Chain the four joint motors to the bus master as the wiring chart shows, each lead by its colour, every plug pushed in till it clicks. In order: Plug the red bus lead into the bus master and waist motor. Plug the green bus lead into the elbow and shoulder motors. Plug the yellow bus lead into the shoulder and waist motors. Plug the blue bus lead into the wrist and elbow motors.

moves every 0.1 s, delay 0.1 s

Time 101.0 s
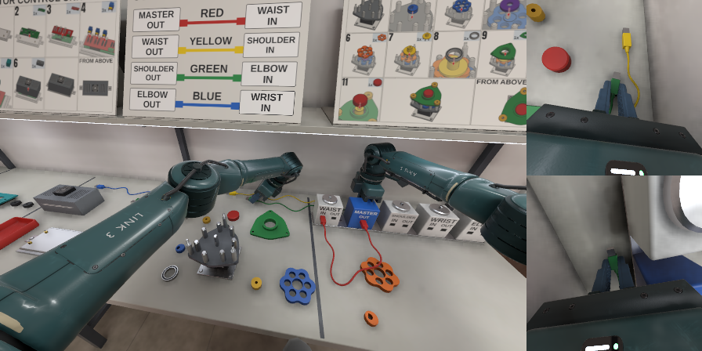C533 R585608364501600499485500401014e595550290 L490609379445580522537500593014e468550316

R501498502500500494500 L500499499501500500500
R502494503499500489500 L501495498503502499500
R501489504499499485500 L502490498505503499500
R502486504500499482500 L502488497505503499500
R501484505500499481500 L503487497505504499500
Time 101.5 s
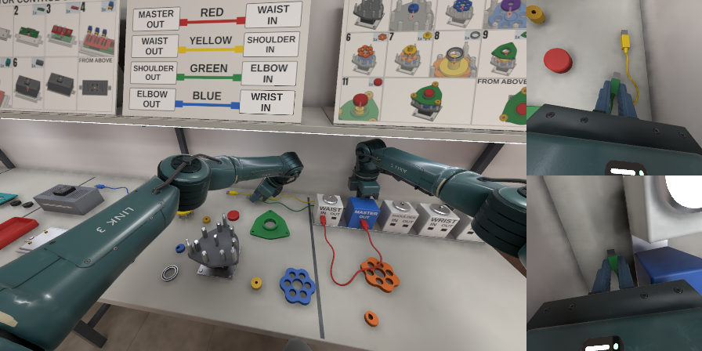C533 R586605365517598499485501401014e592548292 L490607378446580528540495592014e464547317

R500485505500499481500 L501487497505504499500
R498484505501499481500 L500486496506505499500
R497484505502499480500 L500486495506505499500
R495483505503499481500 L499485495506505499500e484483501
R494483505504498481500 L498484495506505499500
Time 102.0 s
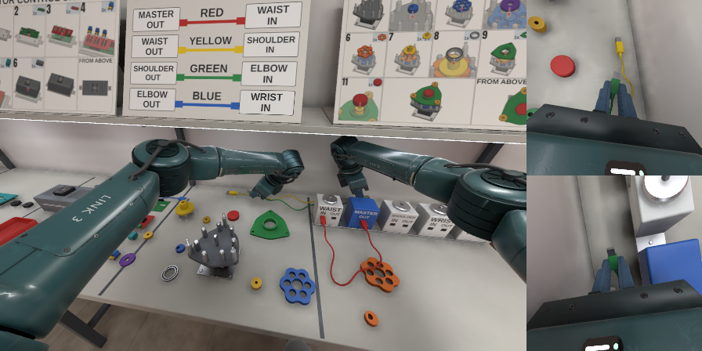C533 R585597368550587500488508401014e582543296 L491599376451577540547485587014e455540318

R492481505505497482500 L496482493506505499500
R489481506505497482500 L494481493506506499500
R485480506506496483500 L492480492506507499500
R482479506508495483500 L490480491506507499500
R479477505509493485500 L487477489506507499500
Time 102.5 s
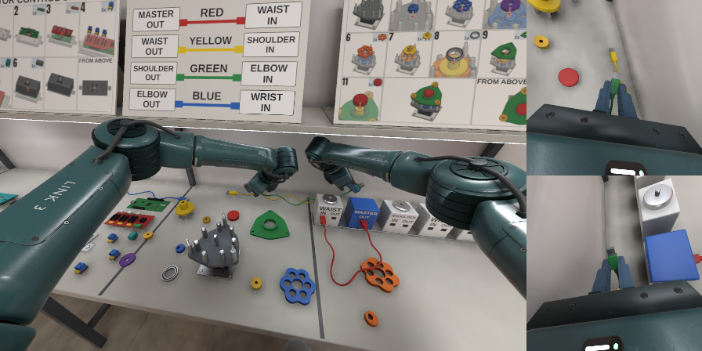C533 R579587371575566511497520402014e573540299 L488590372458573554556475579014e445532318

R475477505510492486500 L483476487505508499500
R471477502510490489500 L479474484504509499500
R468478497510487492500 L476474480503510500500
R469480488508485496500 L476475477502510501500
R471484479506483499500e517474491 L476478474501510502500e462484482
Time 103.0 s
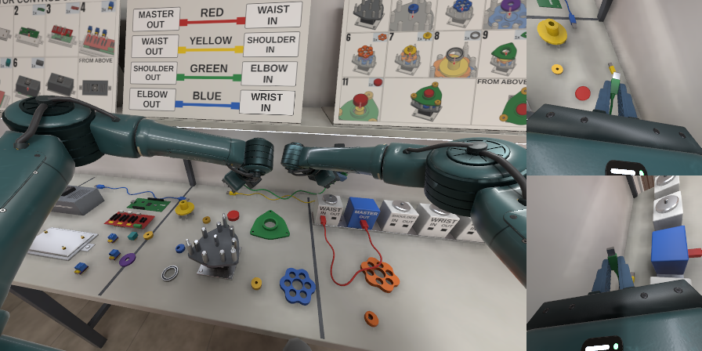C533 R565575371582545536521535409014e569533299 L478577364469568566568467566014e426523314

R477489470501482502500 L480482473499509503500e469485482
R484492461497482505500 L484486472497508504500
R492495455493484506500 L492491474496507504500
R497497452491485505500 L497495476496506504500
R502499450488486505500 L501498477496504504500
